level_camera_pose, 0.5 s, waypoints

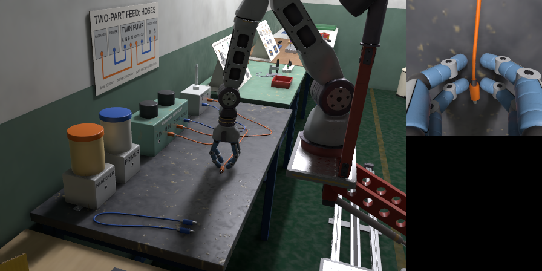R 101 635 1242, 0 100 0, 96 0 -28, 16, tips 19 -16 146, 18 16 146, -18 16 146, -18 -16 147. Base. Camera 654, 1 39 92, 100 -4 0
R525659561500600500596500472016t500500500i500500500m500500500r500500500 B500500500

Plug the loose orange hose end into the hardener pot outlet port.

R525660561500600500596500472008t500504500i500496500m500496500r500504500
